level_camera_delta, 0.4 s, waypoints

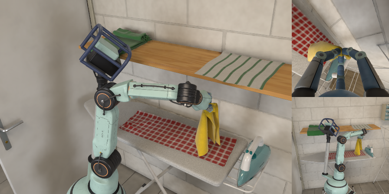R 238 680 1063, 47 61 63, 88 -31 -36, 4, tips 0 -7 147, 9 7 147, -9 7 146. Camera 1866, -4 50 86, 100 7 0

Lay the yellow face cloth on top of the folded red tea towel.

R496517516500500500541t500533475i464478462m537476463
